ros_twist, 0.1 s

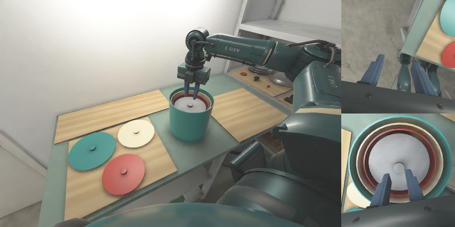R 440 -389 202, 0 0 -100, -90 -44 0, 27. L 420 274 282, 0 0 -100, 0 -100 0, 50. Base. Head -35 42. Camera 98 -48 526, 61 -43 -67, -57 -82 0

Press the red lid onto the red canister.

right_twist: {linear: {x: -0.023, y: 0.162, z: 0.042}, angular: {x: 0.00, y: 0.00, z: 0.18}}
right_gripper: {position: 0.027}
left_twist: {linear: {x: 0.000, y: 0.000, z: 0.000}, angular: {x: 0.00, y: 0.00, z: 0.00}}
left_gripper: {position: 0.050}
cmd_vel: {linear: {x: 0.000, y: 0.000}, angular: {z: 0.00}}
head: {pan: 0.00, tilt: 0.00}
